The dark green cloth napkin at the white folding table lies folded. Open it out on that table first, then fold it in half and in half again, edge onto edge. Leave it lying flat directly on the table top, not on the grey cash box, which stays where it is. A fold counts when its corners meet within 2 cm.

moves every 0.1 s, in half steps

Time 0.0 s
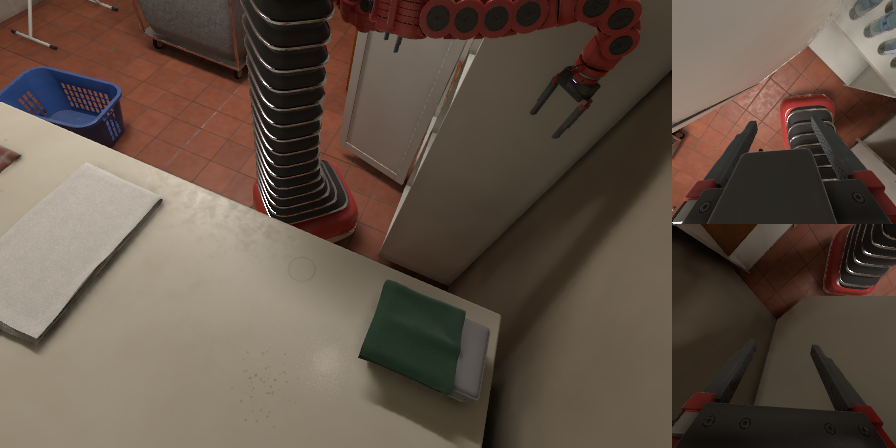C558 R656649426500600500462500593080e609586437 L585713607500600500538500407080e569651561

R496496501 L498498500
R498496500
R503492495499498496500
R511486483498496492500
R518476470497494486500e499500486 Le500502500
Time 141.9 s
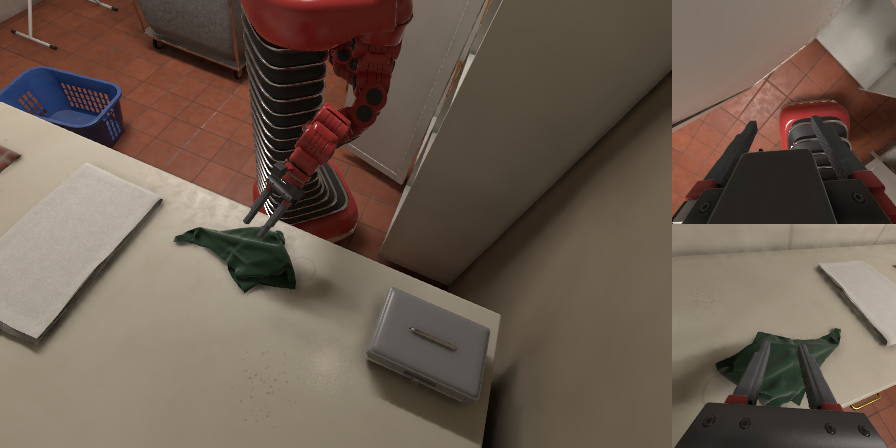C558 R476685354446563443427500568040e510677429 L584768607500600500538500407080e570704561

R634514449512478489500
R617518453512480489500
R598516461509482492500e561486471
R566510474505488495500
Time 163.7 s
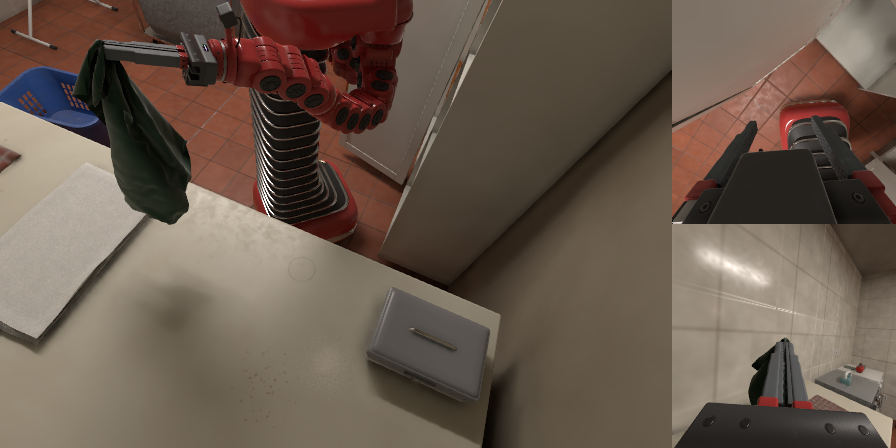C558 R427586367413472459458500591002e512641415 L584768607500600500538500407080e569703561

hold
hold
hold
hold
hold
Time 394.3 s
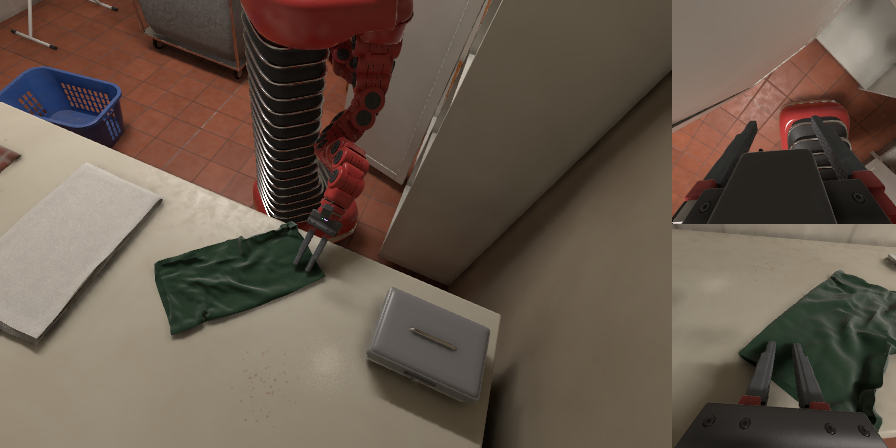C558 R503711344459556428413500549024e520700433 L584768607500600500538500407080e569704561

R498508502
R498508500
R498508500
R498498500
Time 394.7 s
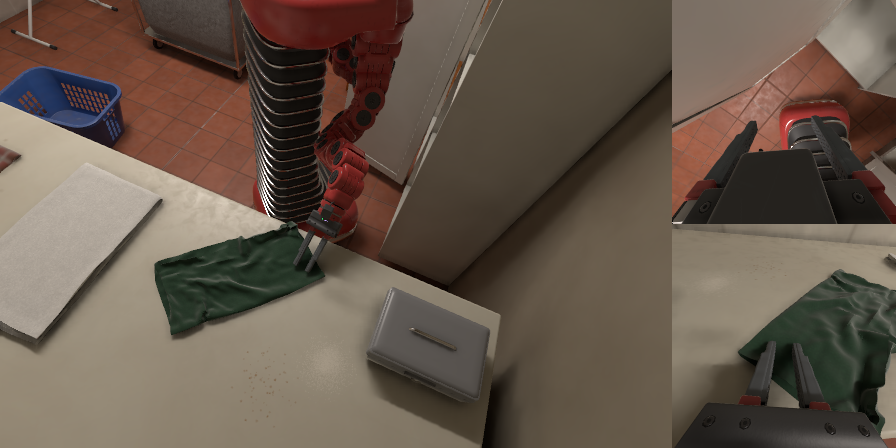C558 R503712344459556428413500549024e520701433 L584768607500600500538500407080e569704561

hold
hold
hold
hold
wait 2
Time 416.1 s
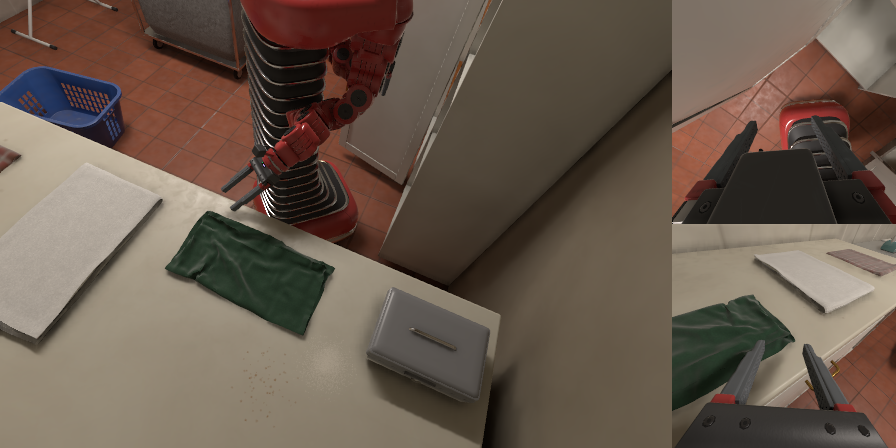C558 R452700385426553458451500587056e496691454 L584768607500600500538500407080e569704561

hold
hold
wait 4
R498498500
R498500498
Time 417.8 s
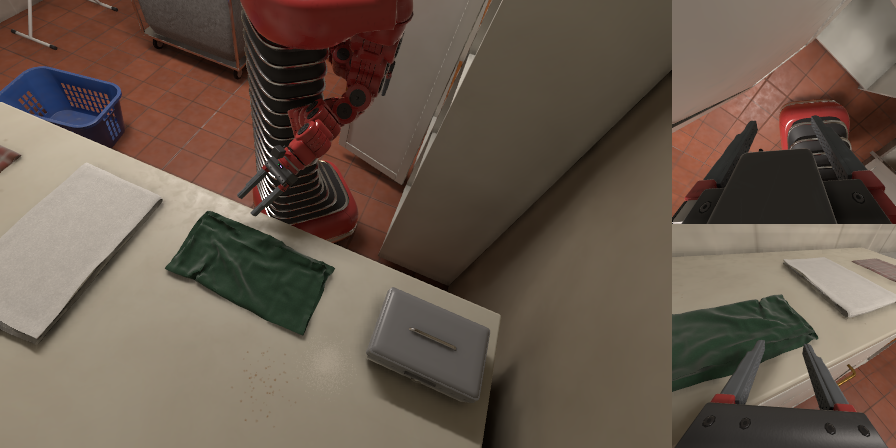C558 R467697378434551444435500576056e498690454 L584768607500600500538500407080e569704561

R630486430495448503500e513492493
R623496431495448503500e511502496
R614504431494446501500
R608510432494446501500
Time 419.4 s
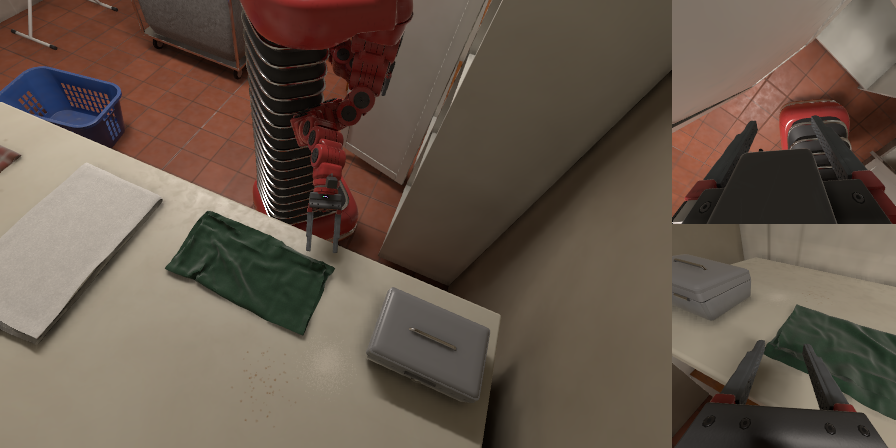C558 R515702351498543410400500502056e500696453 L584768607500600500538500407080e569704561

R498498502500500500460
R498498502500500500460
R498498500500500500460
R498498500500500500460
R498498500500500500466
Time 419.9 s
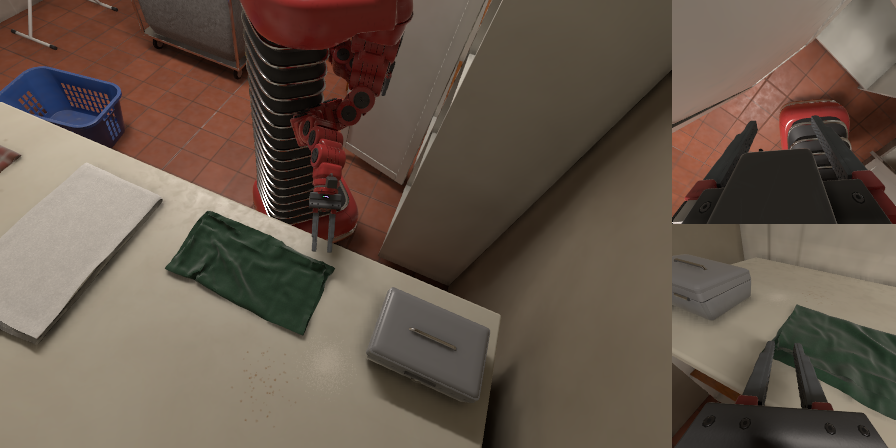C558 R515702351498544410400500502020e500696453 L584768607500600500538500407080e569704561

hold
hold
hold
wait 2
R481506490500502498500
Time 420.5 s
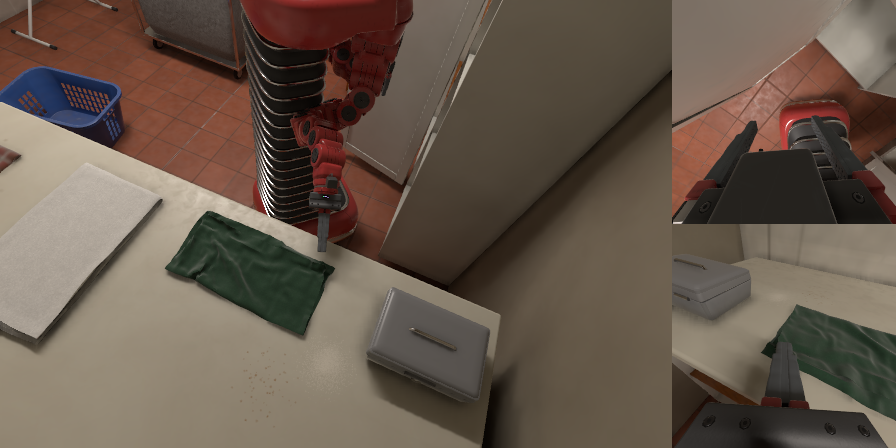C558 R515702351498544410400500502000e500696453 L584768607500600500538500407080e569704561

R463514479499504496500
R446522466501506494500
R439528464501506494500
R444536469
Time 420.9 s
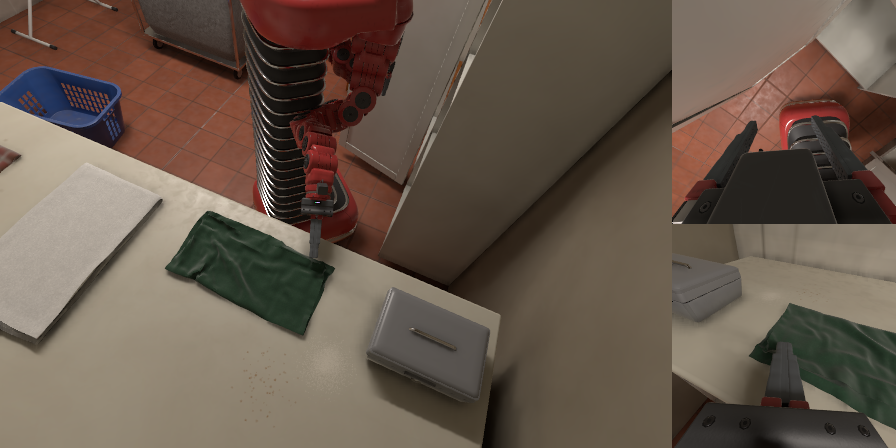C558 R509705347498544410400503504000e499697451 L584768607500600500538500407080e569704561

R461540478
R475532489
hold
hold
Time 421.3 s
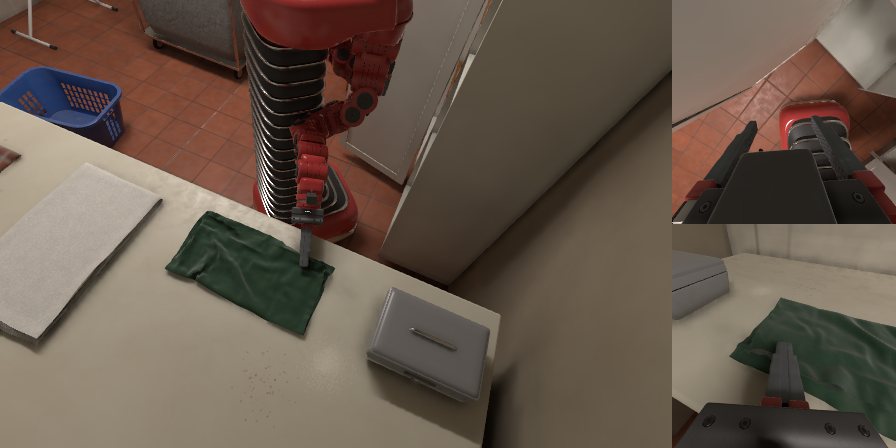C558 R504709344498544410400504504000e500700450 L584768607500600500538500407080e569704561

hold
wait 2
R498500500
R498502500
R498504500
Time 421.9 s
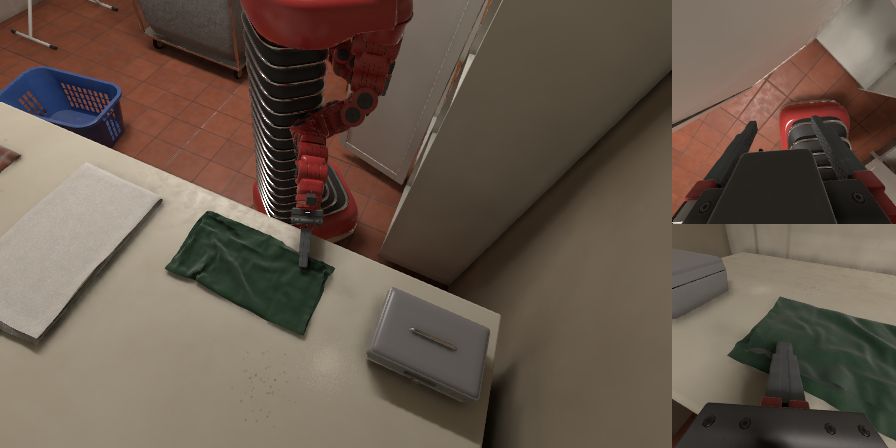C558 R504710344497544410400503505000e500701450 L584768607500600500538500407080e569704561

R498506500
R498508502
R498508502
R498508502
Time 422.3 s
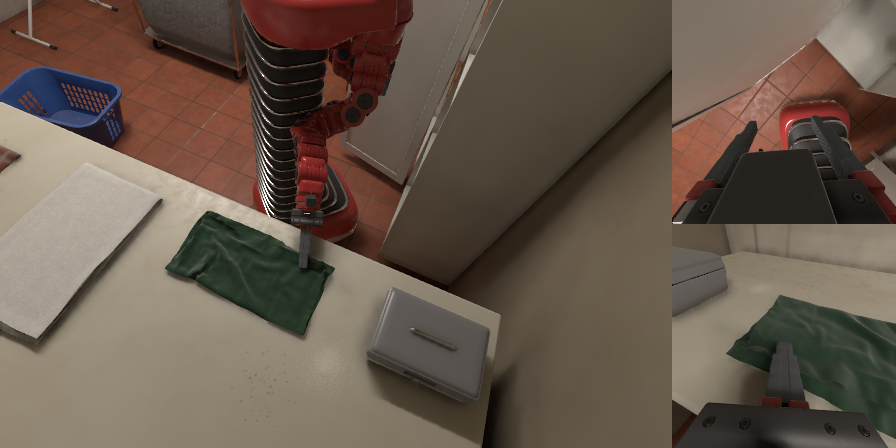C558 R504711344497544410400503505000e500701450 L584768607500600500538500407080e569704561

R498508500
R498508500
R498498500
hold
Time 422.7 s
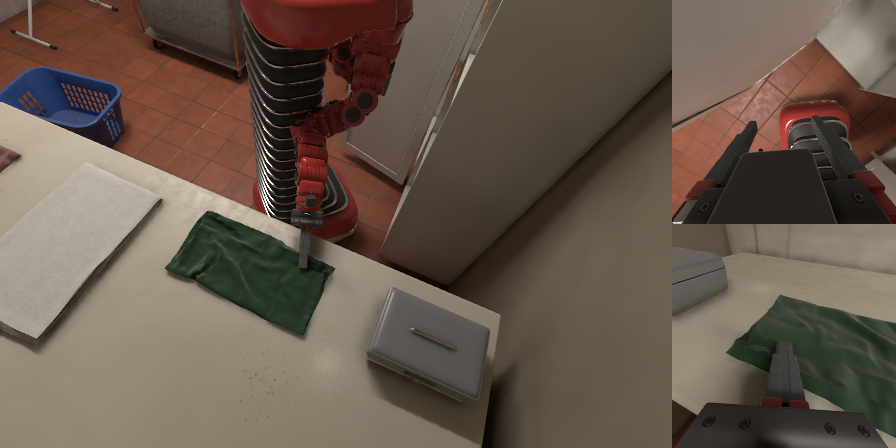C558 R504712344497543410400503505000e500702451 L584768607500600500538500407080e569704561

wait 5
R498500500
hold
hold
hold
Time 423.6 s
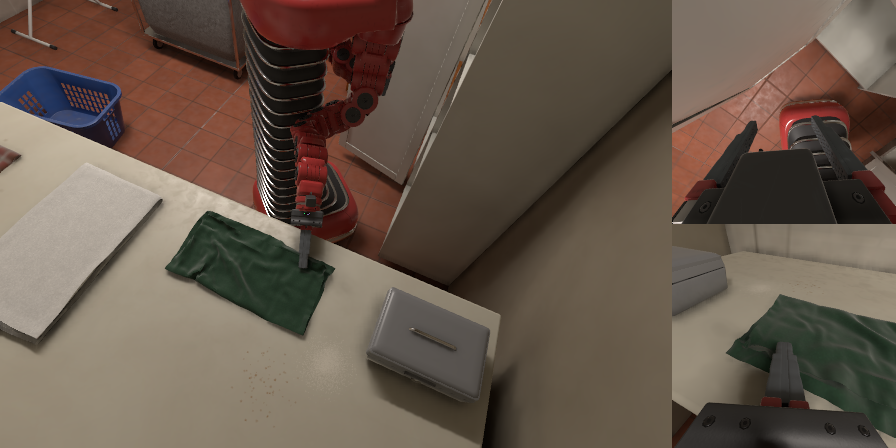C558 R504712344497544410400503505000e500702450 L584768607500600500538500407080e569704561

R510500500500500500540
R520500500500500500540e513510493
R529498500500500500540
R529500500500500500540
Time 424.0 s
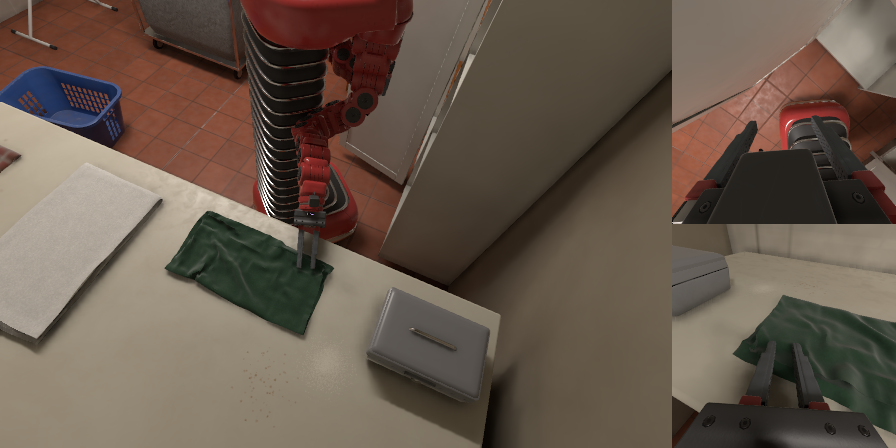C558 R506712344497544410400503505031e501702450 L584768607500600500538500407080e569704561

R526500499500500500535
R526500499
R522500499
R522500499
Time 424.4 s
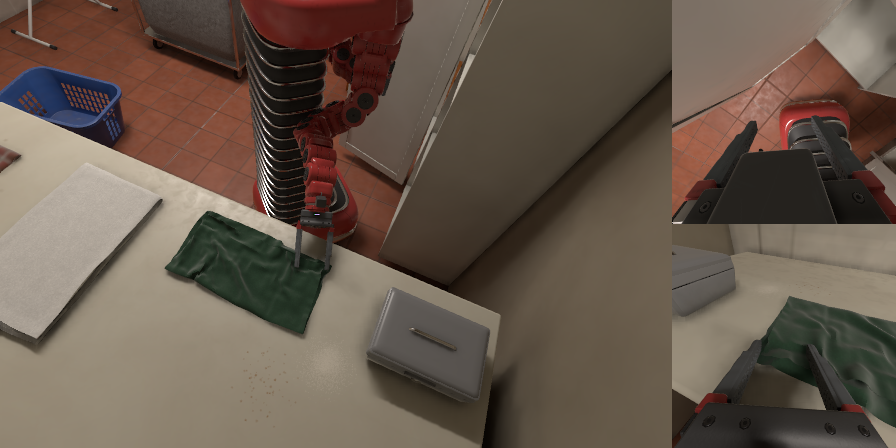C558 R510712344496543410400502505066e503703449 L584768607500600500538500407080e569704561

hold
R510500500502500498500
hold
hold
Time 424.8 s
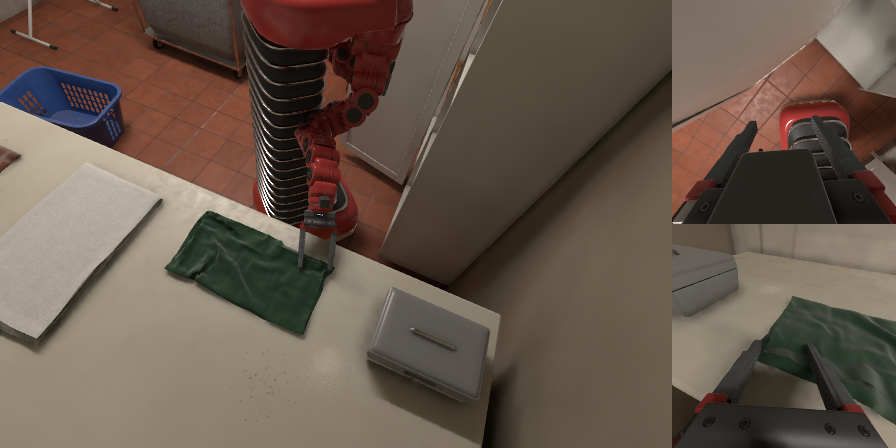C558 R512712344496543410400503505066e504703449 L584768607500600500538500407080e569704561

hold
R511476506502500502500
R523456512503502504500
R539444518503508504500
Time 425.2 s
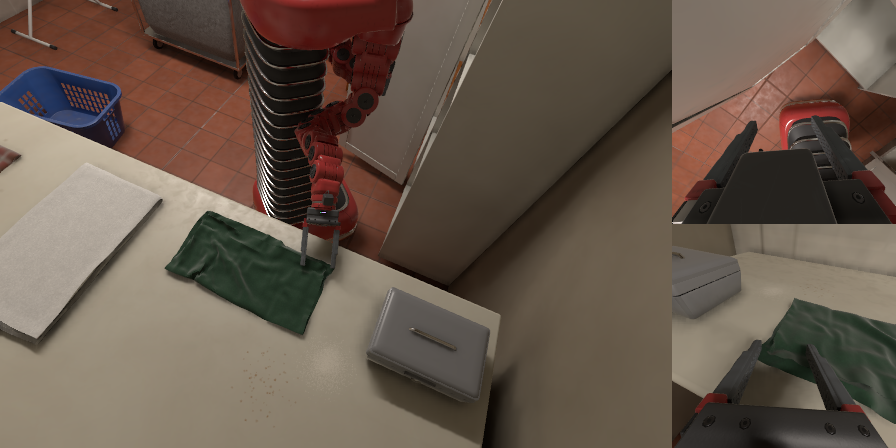C558 R514708344495544410400501506066e504701448 L584768607500600500538500407080e569704561

R546448523504514501500
R539464518
R523478512502508500500
hold
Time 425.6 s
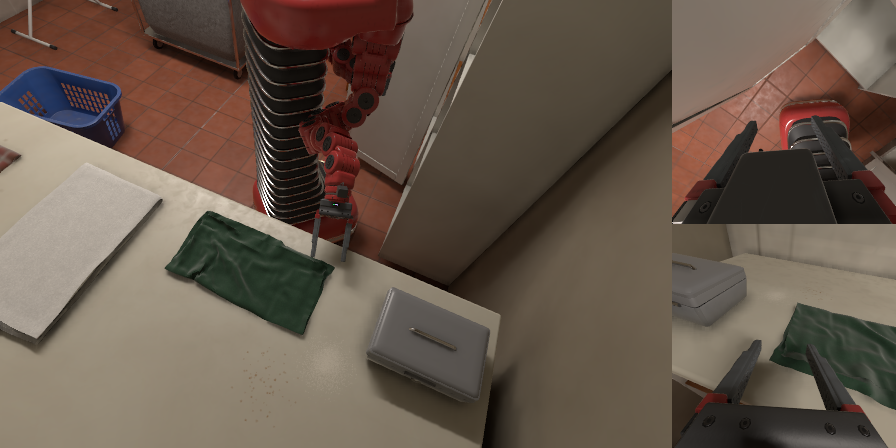C558 R519703347490546412401501512066e507696446 L585768607500600500538500407080e569704561

hold
hold
hold
R479508486504512499460
R459518470508524500460e535508460
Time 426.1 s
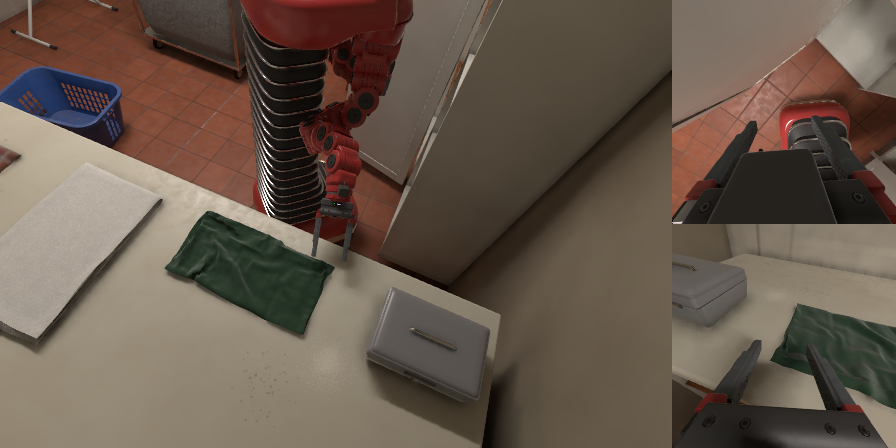C558 R519703347489546412401501513063e507696446 L584768607500600500538500407080e569704561

R451534461508530500460e549522449
R454542465508530500500e550528455
R467538478e535524472
Re521514483
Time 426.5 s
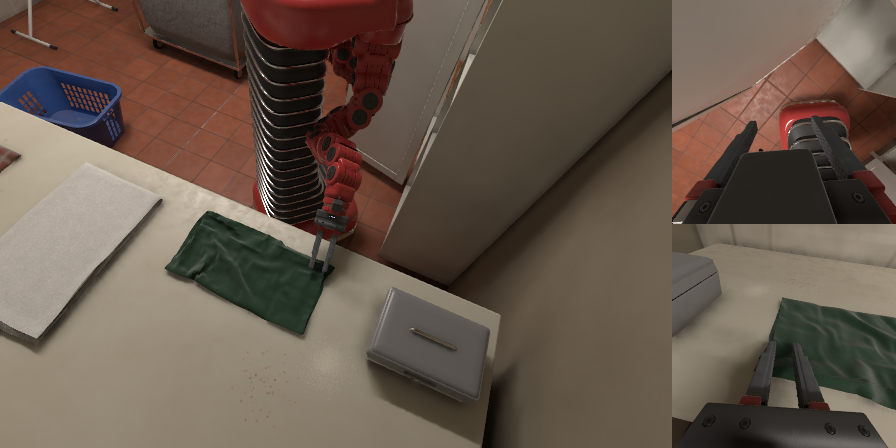C558 R513709341477550416404500526023e514699439 L585768607500600500538500407080e569704561

hold
R494502501500504500500
hold
hold
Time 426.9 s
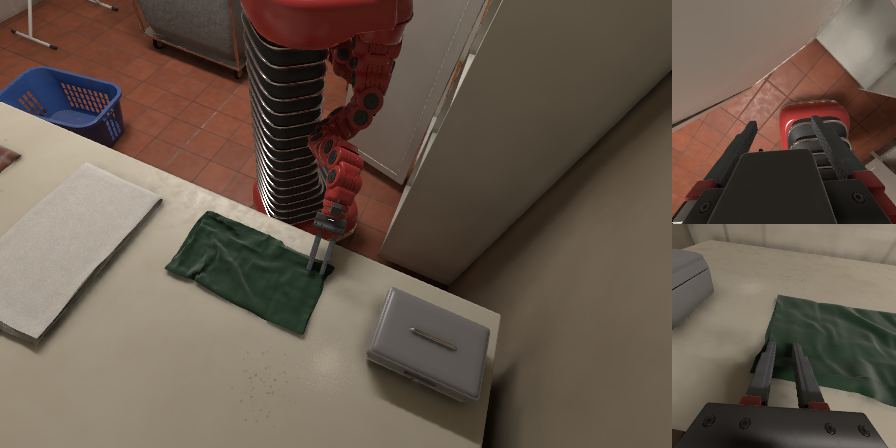C558 R512710341475550417404500529023e515700438 L584768607500600500538500407080e569704561

hold
hold
hold
hold
R496496501
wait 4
R498500500
R498504500
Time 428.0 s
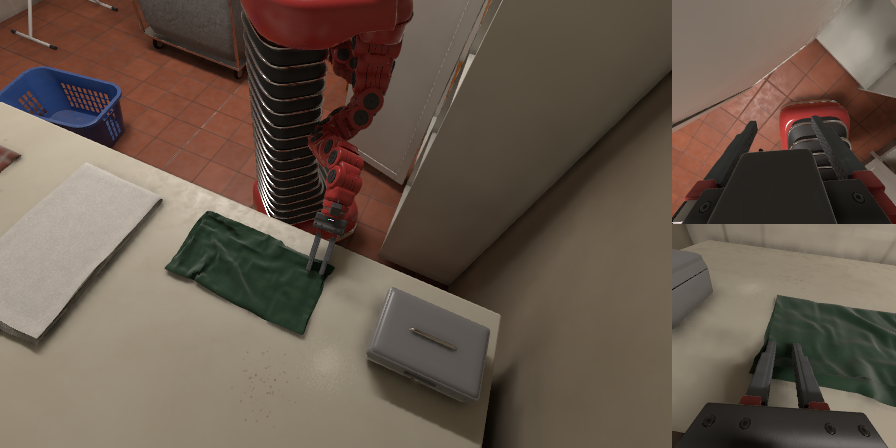C558 R511710340475550417404500529023e515700438 L584768607500600500538500407080e569704561

R498506500
R498508502
R498508502
R498508502
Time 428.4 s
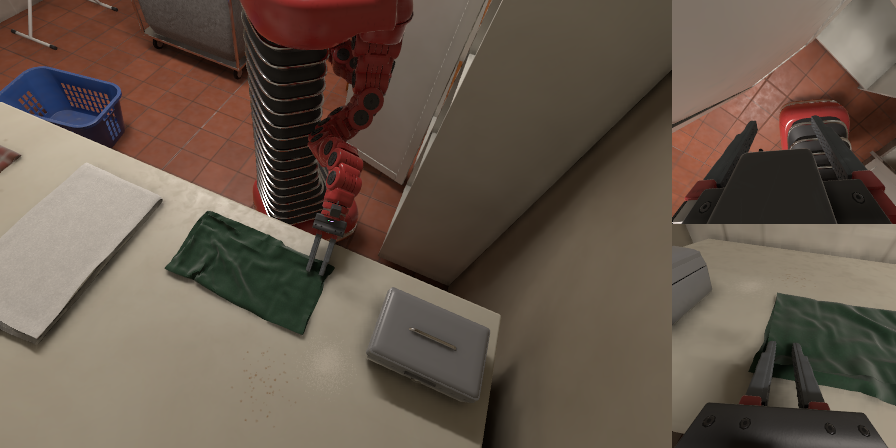C558 R511711340475550417404500529023e515701438 L584768607500600500538500407080e569704561

R498508502
R498508502
R498498500
hold
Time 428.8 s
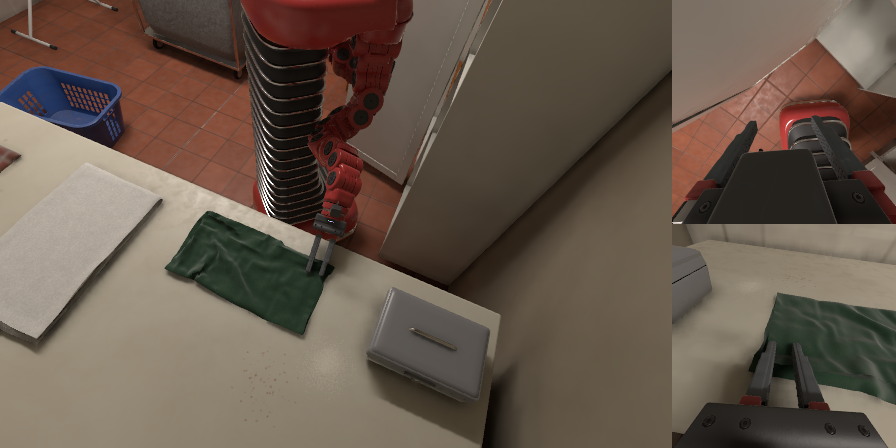C558 R511712341475549417404500529023e515701439 L584768607500600500538500407080e569704561

R498498500
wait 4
R498500502
hold
hold
hold
R498500500500500500494
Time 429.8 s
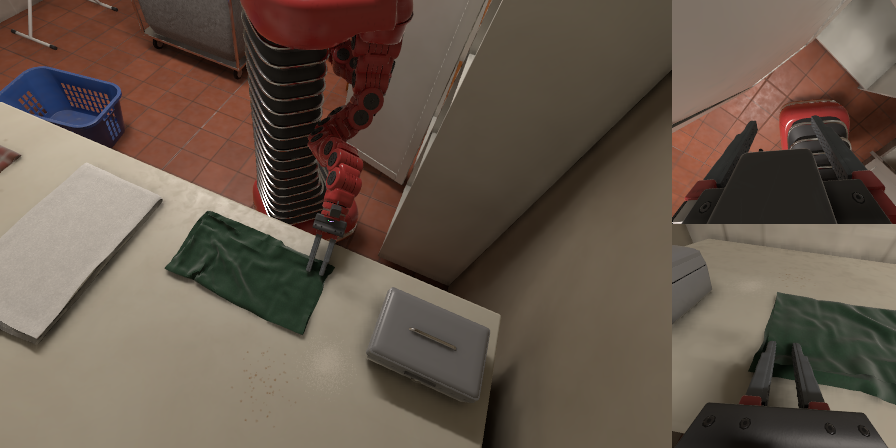C558 R512712341475550417404500529023e515701439 L584768607500600500538500407080e569704561

hold
hold
R498500500502500500504
R498500500502500500504
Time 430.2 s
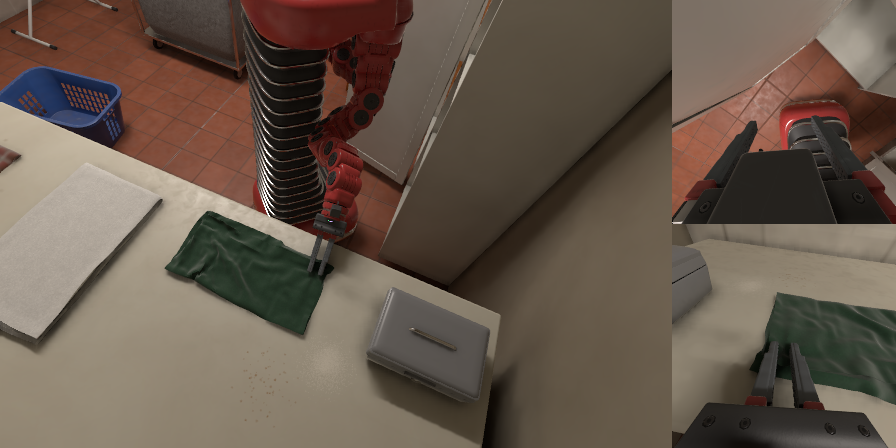C558 R512712341475550417404500529017e515701439 L584768607500600500538500407080e569704561

hold
R498500500500500500496
hold
R498500500500500500497
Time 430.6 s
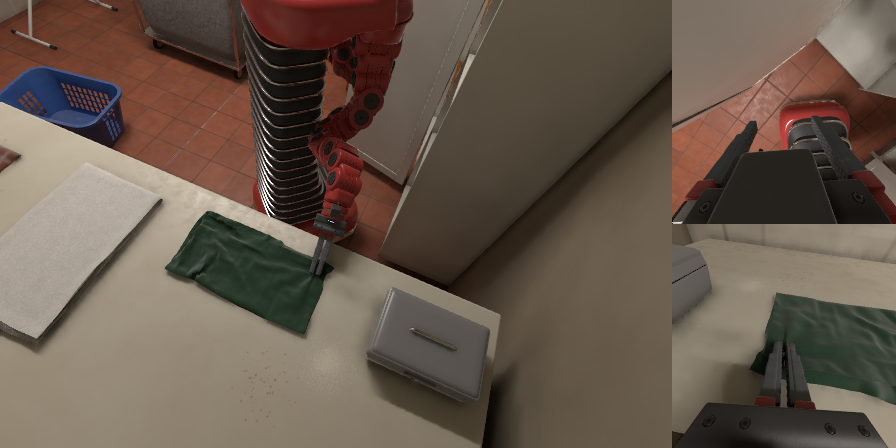C558 R512712340475550417404500529002e515701439 L584768607500600500538500407080e569704561

hold
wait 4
R500474502
R502454502
R502450502
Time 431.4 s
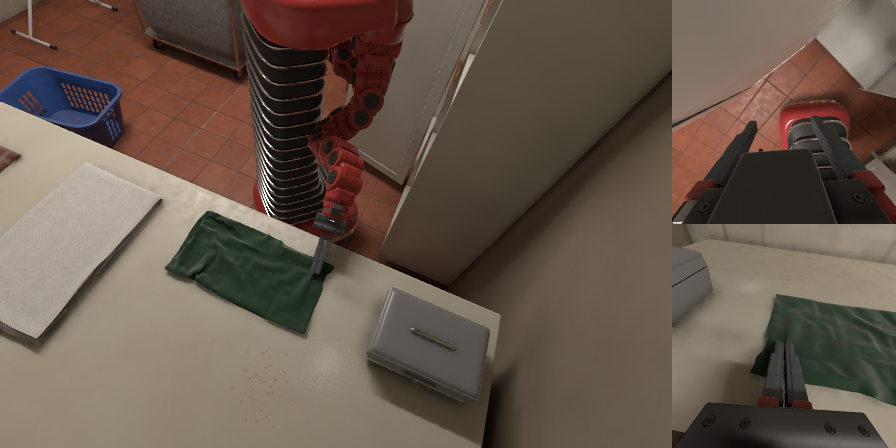C558 R512710341474550417404500529002e515700438 L584768607500600500538500407080e569704561

hold
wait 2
R498498500
hold
R500498502
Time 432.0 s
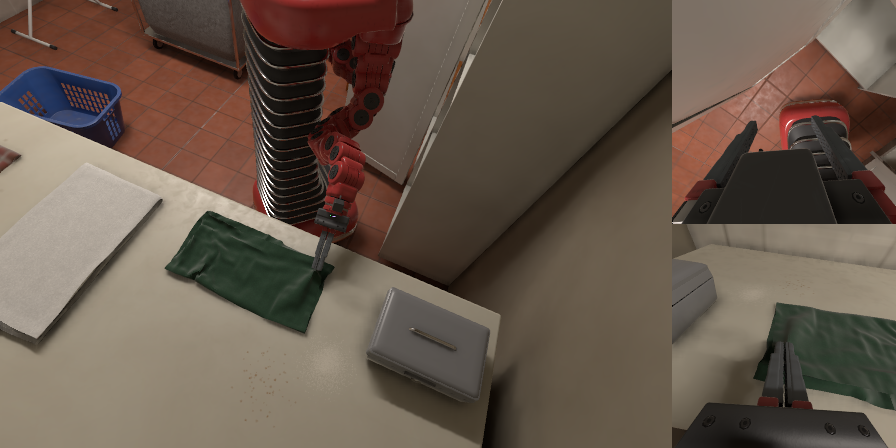C558 R512706340475550417404500529002e515697437 L584768607500600500538500407080e569704561

R511502504500500498500
R522508506
R524518507
R521526504
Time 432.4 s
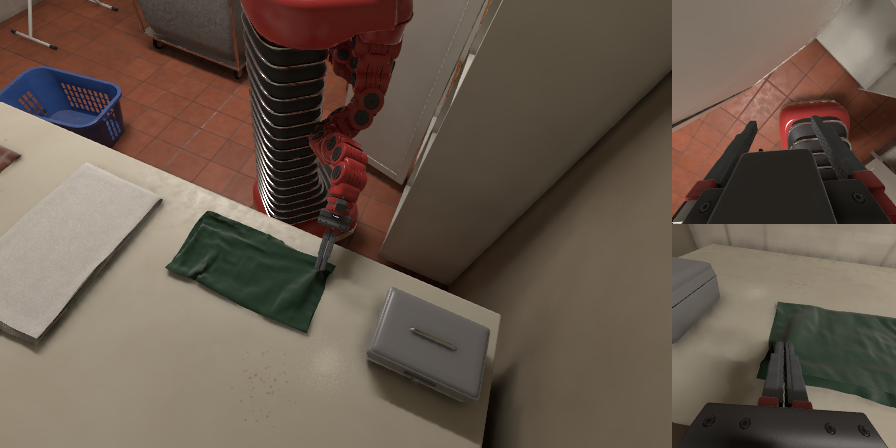C558 R514706341475550417404500529002e516698437 L584768607500600500538500407080e569704561

R513522503
hold
hold
hold
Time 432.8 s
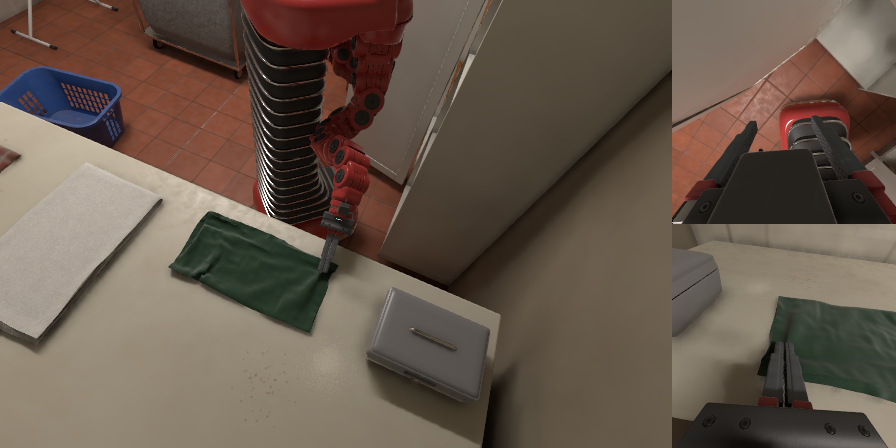C558 R516710341475550417404500529002e517700438 L584768607500600500538500407080e569704561

R498498500
hold
hold
R498498500500502498500
R498498502499504496500
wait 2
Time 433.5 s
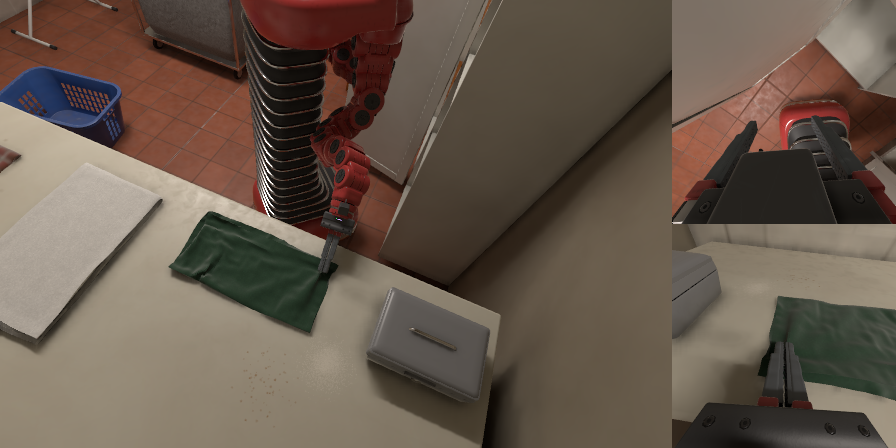C558 R516710341474550417405502531002e517700438 L584768607500600500538500407080e569704561

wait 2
R498498500
R498502500
R498504500
R498506500
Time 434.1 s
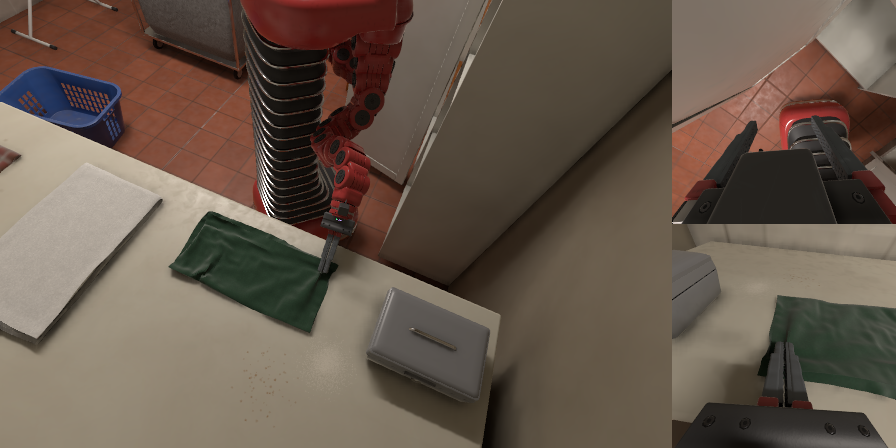C558 R516710341474550417405502531002e518700438 L584768607500600500538500407080e569704561

R498508500
R498508502
R498508502
R496508503
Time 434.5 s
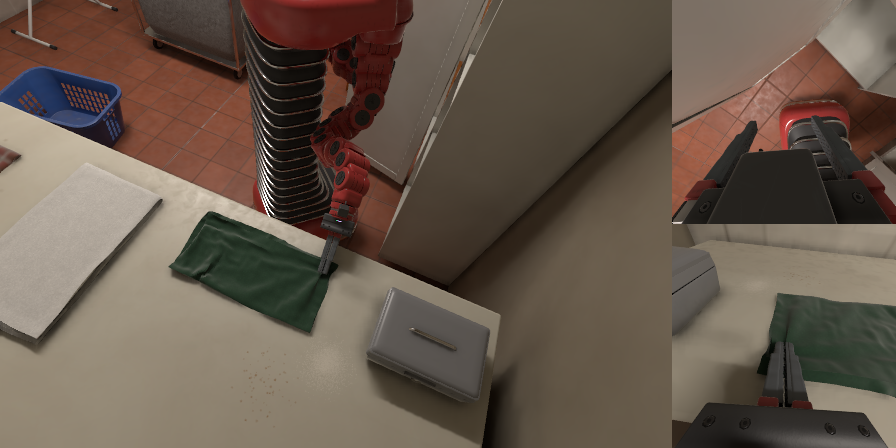C558 R516712341474550417405502531002e518701438 L584768607500600500538500407080e569704561

R496508501
R498498500
hold
hold
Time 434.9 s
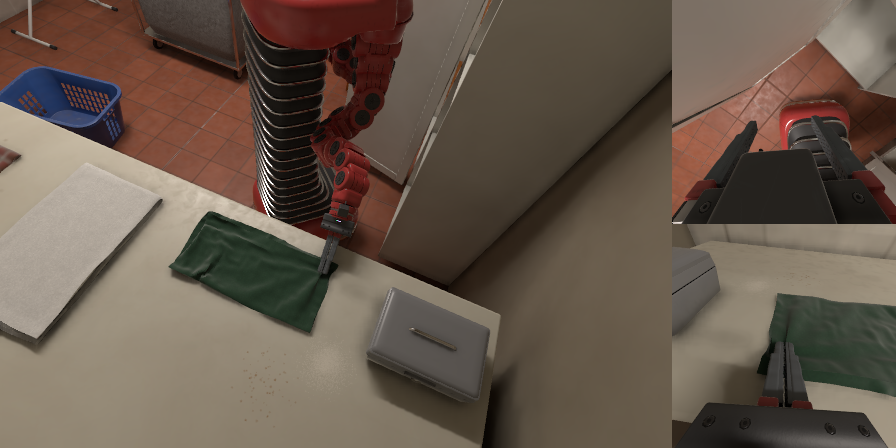C558 R516712341474550417405502531002e518701438 L584768607500600500538500407080e569704561

hold
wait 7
R506500499500500500526
R514500497
R518498496
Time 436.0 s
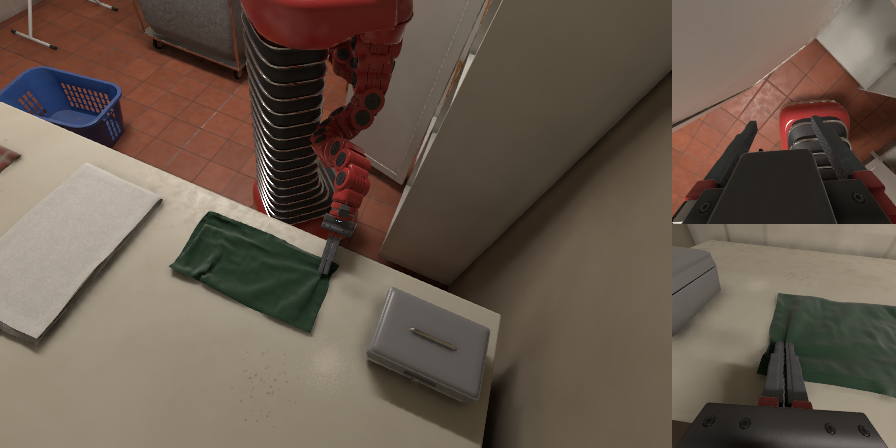C558 R517712341474550417405502531006e518701438 L584768607500600500538500407080e569704561

R515498495
hold
R504500499
hold
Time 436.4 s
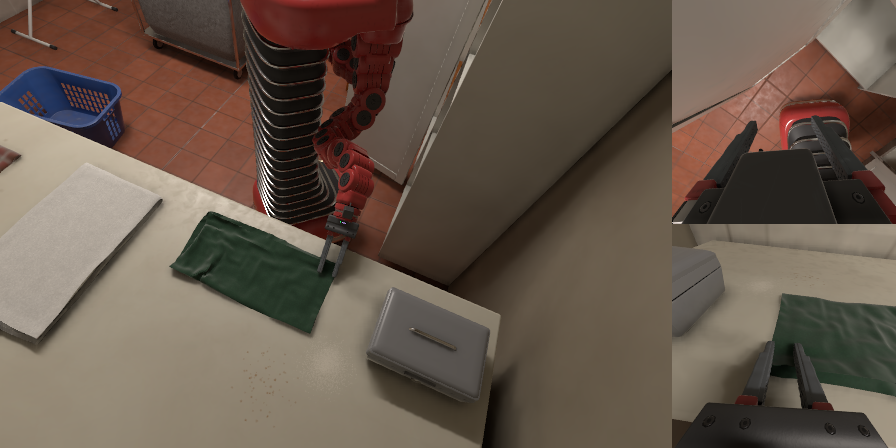C558 R519712340474550417405502531028e520701437 L584768607500600500538500407080e569704561

hold
hold
R500476508500498500500
R504456518498494502500
R507444533499492504500
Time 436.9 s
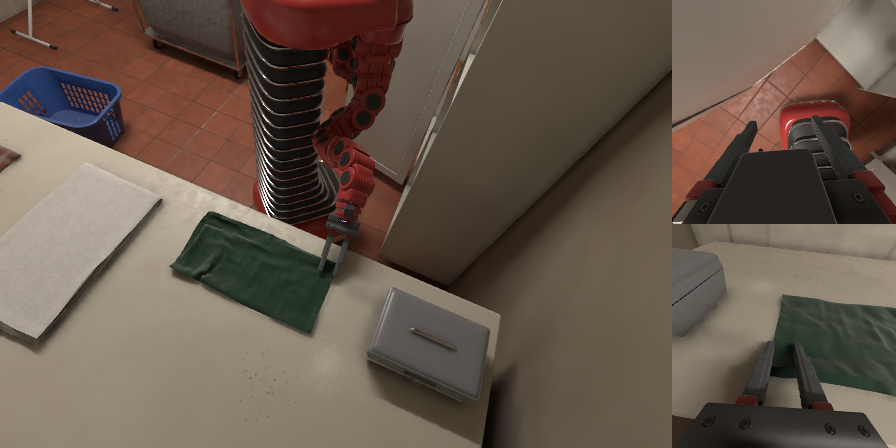C558 R520710341475550417405502530028e519700437 L585768607500600500538500407080e569704561

R509448545497490505500
R508462539
hold
hold
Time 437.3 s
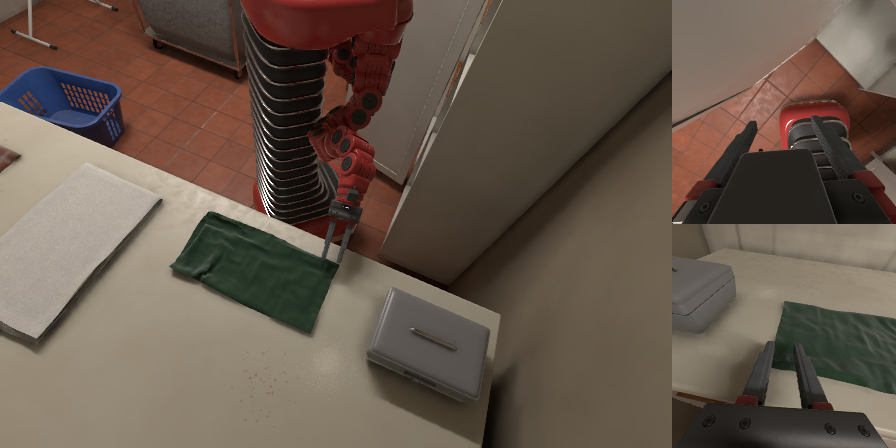C558 R521704347477548415403500526028e516697440 L584768607500600500538500407080e569704561

R499496504
hold
hold
R498496502500500498536
hold
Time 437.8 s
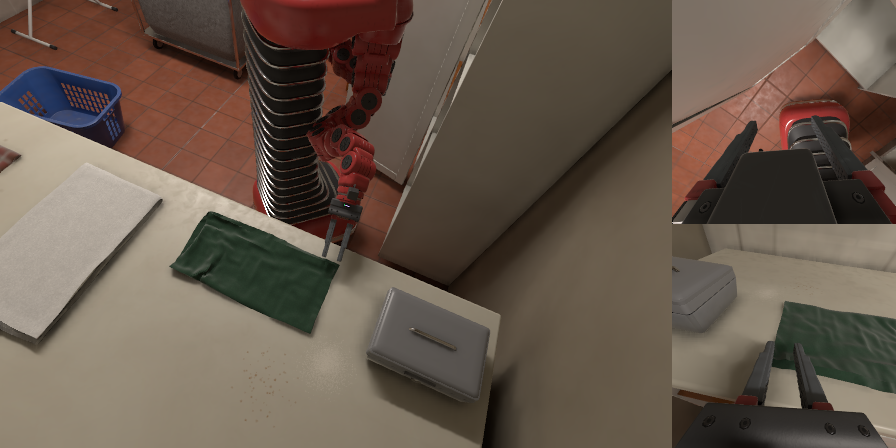C558 R521703347477548415403500526028e515697440 L584768607500600500538500407080e569704561

hold
R498498500
hold
hold
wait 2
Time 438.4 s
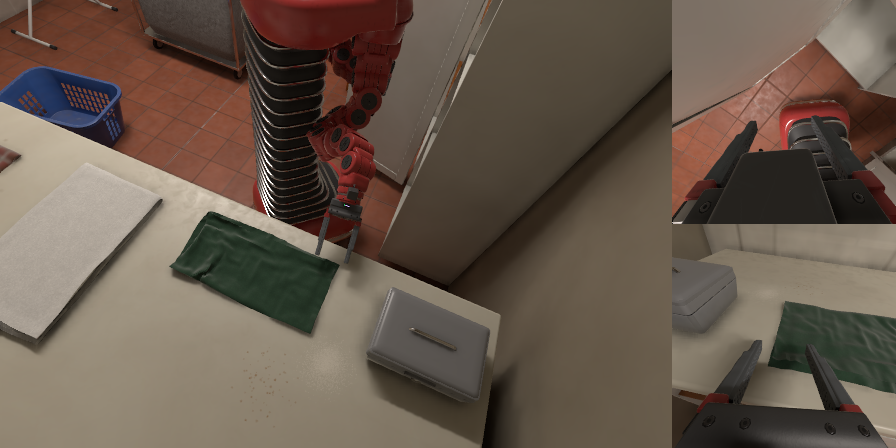C558 R521703347478548415403501526064e515697440 L584768607500600500538500407080e569704561

R467494497502506500478
R435490493506514499500
R395486487510524498500
R372484486511530496500
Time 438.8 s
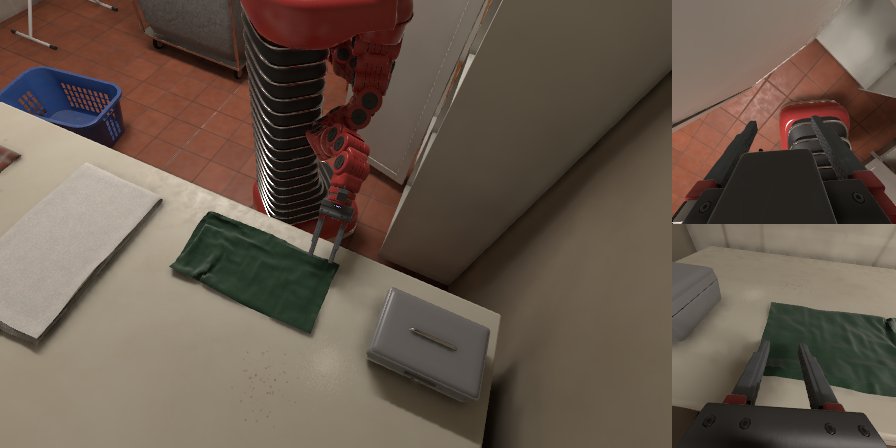C558 R514702346473551418405500531042e514695439 L585768607500600500538500407080e569704561

R356484485513534495500e484462462
R348486485513534495500
R344488486509530496500e487472460
R344496486507526496500e486482462 Le498502500
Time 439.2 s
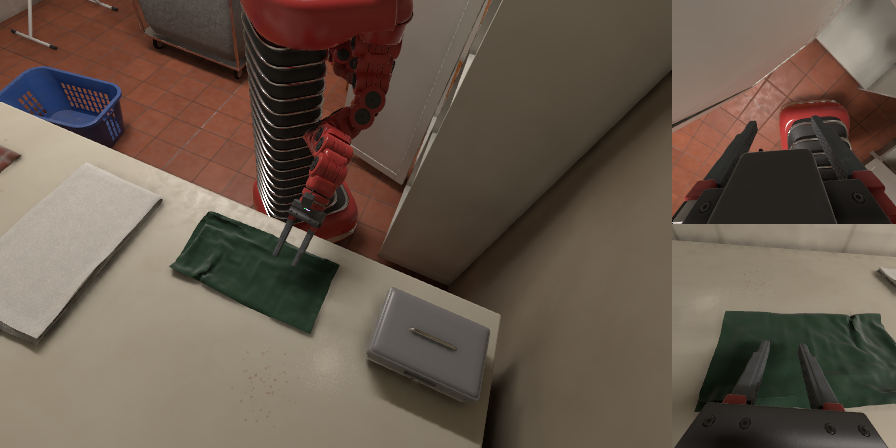C558 R489701343461558428412500548042e511689433 L584768607500600500538500407080e569704561

R344500486504522499500e484484462
R344502486504522499500e487480458
R344504486504520499500e487474458
R346506485502520500500e493462448
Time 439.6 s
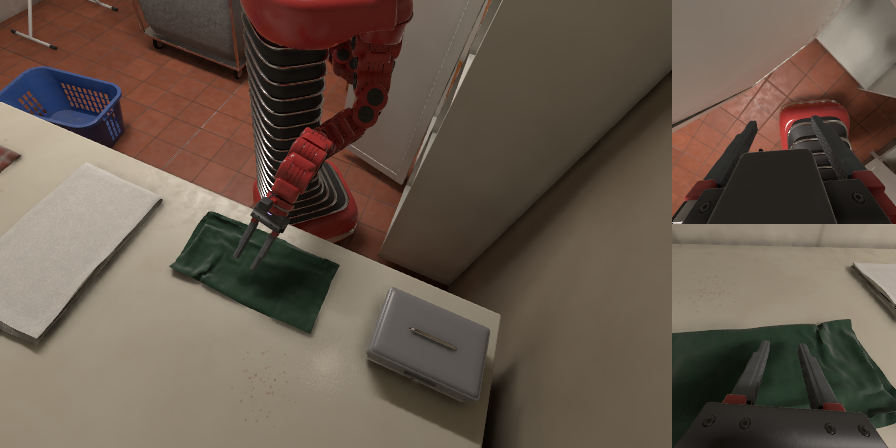C558 R465701340455560434418501557042e509686427 L584768607500600500538500407080e569704561

R354510488502520500500e494456444
R363516490502520500500e480464445
R394530494e472490463
R425544495e469514478
